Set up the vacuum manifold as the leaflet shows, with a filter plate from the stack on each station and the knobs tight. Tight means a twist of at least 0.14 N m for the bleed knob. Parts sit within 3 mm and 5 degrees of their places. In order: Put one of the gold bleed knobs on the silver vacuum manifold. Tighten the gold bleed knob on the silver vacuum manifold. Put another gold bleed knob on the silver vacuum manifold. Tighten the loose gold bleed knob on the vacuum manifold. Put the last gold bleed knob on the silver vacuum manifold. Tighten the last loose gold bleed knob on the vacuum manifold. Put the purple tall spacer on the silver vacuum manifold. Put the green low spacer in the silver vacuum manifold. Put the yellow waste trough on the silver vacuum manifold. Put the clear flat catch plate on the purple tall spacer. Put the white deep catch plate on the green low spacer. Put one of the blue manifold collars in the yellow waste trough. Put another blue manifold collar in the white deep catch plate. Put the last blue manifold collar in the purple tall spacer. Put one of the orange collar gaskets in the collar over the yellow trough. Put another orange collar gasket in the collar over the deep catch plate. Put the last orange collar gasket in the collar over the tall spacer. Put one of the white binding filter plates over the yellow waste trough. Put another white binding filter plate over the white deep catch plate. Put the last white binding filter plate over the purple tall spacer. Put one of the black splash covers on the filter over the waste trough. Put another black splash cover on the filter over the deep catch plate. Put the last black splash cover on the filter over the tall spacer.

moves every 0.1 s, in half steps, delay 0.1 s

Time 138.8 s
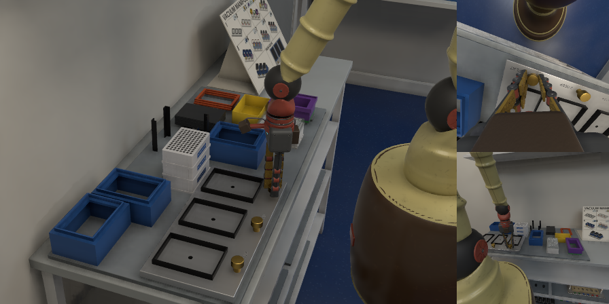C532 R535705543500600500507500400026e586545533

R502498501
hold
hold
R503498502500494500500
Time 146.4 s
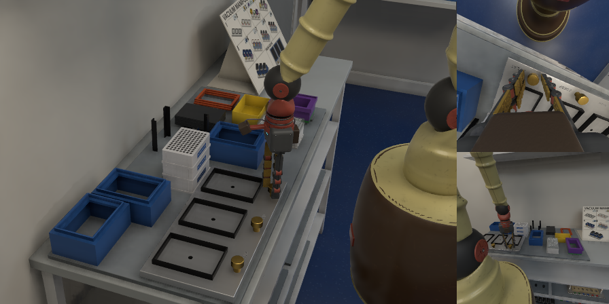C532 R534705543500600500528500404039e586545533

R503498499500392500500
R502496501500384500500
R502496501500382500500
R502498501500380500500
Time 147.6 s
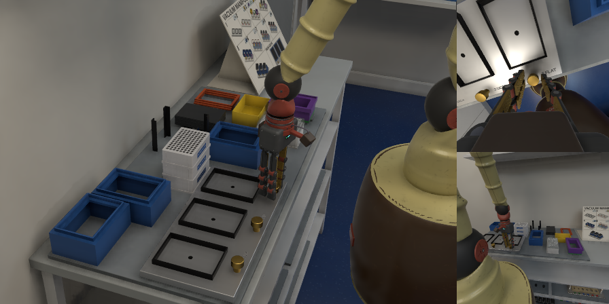C532 R533705541500600500539500592039e586545533

R502496501500382500500
R502498501500382500500
R502498501500380500500
R502498501500380500500
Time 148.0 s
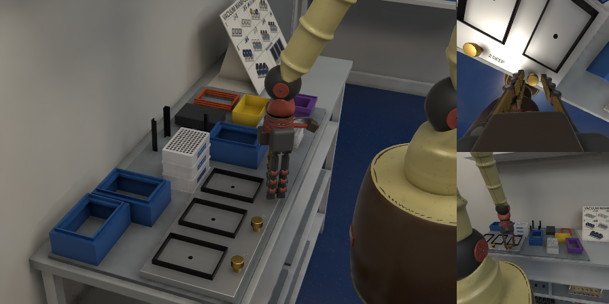C532 R534705541500600500458500591039e586545533

R502496501502380501500
R503498502502382501500
R503498502500384500500
R502498501500398500500
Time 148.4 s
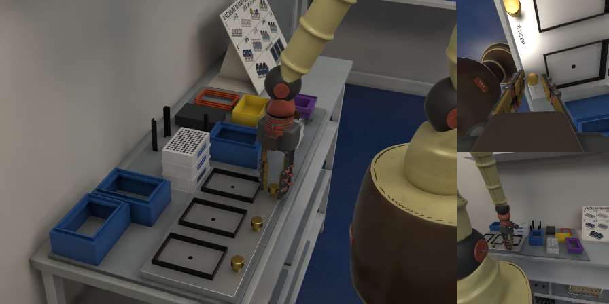C532 R536706541500600500405500530039e586545533

R500496500500418500500
R502496501500452500500
hold
R502498501
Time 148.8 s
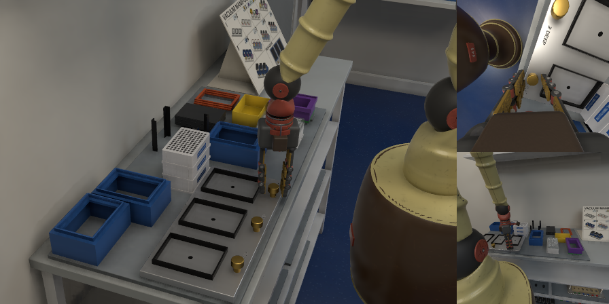C532 R535705542500600500400500492039e586545533

R502498501500500500482
hold
hold
Re490494501
hold
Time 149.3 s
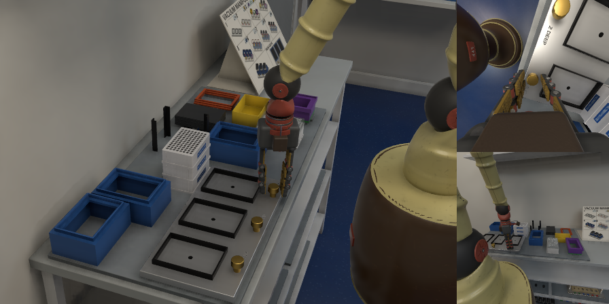C532 R535706542500600500400500492032e586545533

hold
hold
hold
hold
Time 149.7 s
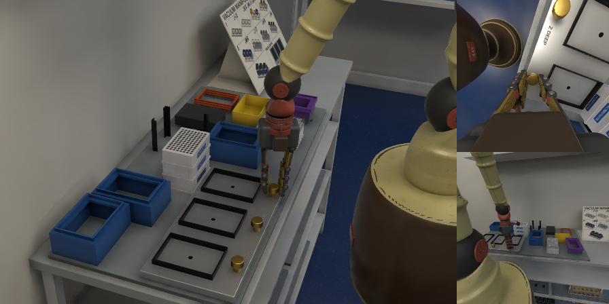C532 R536705542500600500400500492026e586545533

hold
R502496501500530500500
R502496501500562500500
R502496501500592500500
R502496501500608500500
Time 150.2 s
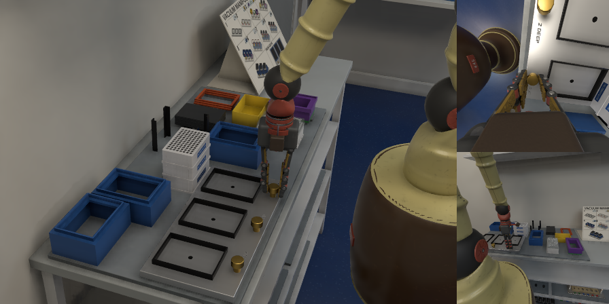C532 R535705542500600500404500528026e586545533

R502496501500616500500
R502496501500618500500
R502496501499620502500
R502496501499620502500
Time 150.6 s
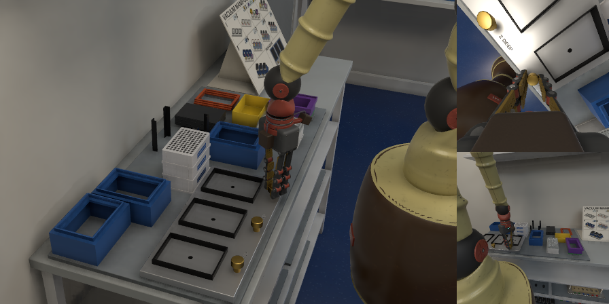C532 R535706541500600500456500590026e586545533

R502496501500620500500
R502496501500620500500
R502496501500620500500
R502496501500620500500
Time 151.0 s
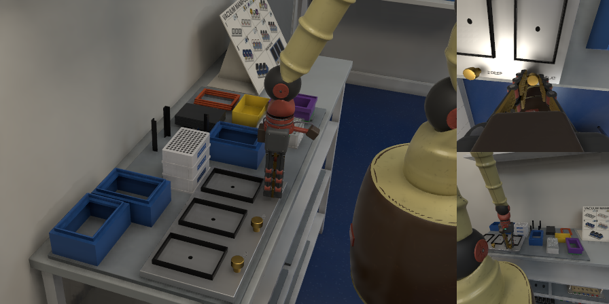C532 R534706541500600500537500593026e586545533

R502496501500618500500
R502496501502618501500
R501496503502620501500
R501496503500620500500
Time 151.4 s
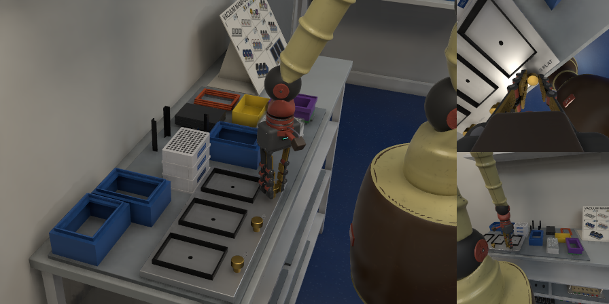C532 R533706542500600500594500535026e586545533

R501496503499620502500
R501496503500620500500
R501494503500620500500
R501494503500618500500
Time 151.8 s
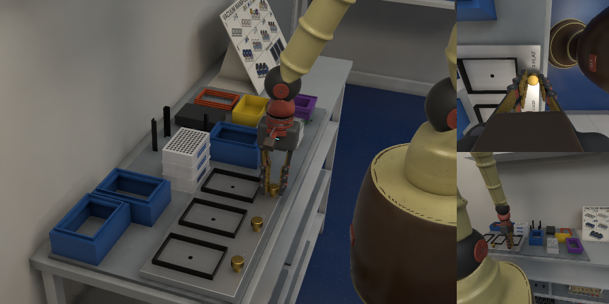C532 R533706543500600500588500453026e586545533

R501494503500618500500
R501494503500616500500
R502494501500604500500
R502494501500582500514
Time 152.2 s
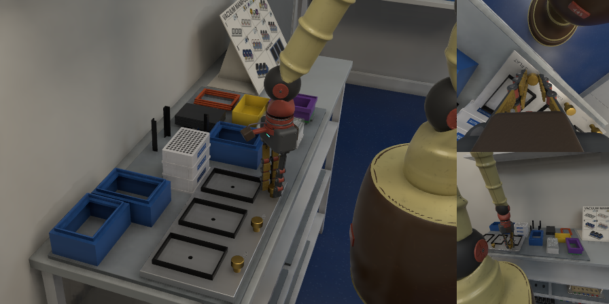C532 R534706543500600500529500404026e586545533

R503494502500548500513
hold
hold
hold
